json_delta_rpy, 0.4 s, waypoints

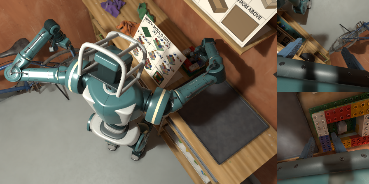R 562 -340 92, 1 1 -100, 59 81 1, 47. L 200 424 277, 0 0 -100, 0 100 0, 110. Base. Camera -330 -266 1320, 39 16 -91, 38 -92 0

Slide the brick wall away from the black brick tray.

{"right": {"position": {"x": 1.9, "y": 0.2, "z": -40.3}, "rotation": {"roll": 0.1, "pitch": 0.5, "yaw": 0.0}}, "left": {"position": {"x": 0.0, "y": -0.1, "z": 0.2}}}
